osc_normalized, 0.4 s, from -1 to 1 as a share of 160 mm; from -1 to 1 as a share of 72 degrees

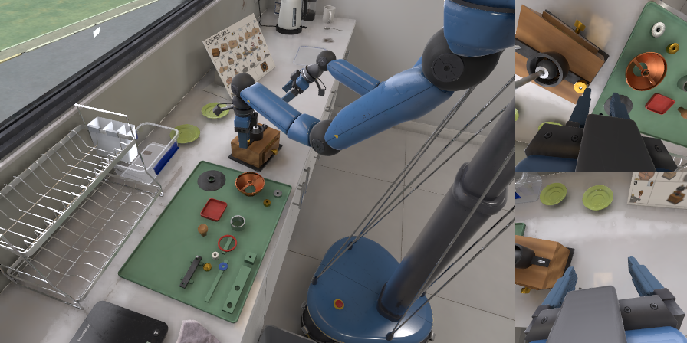R 621 -206 1002, 61 24 -75, 36 -93 0, 94. L 600 125 994, 0 0 -100, -41 91 0, 37. Base. Camera 91 845 1737, 37 -59 -71, -84 -54 1

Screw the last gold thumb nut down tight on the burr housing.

[0.000, 0.000, 0.000, 0.000, 0.000, 0.000, -1.00, -0.090, 0.130, -0.011, -0.002, -0.003, 0.234, 0.22, 0.000, 0.000, 0.000]
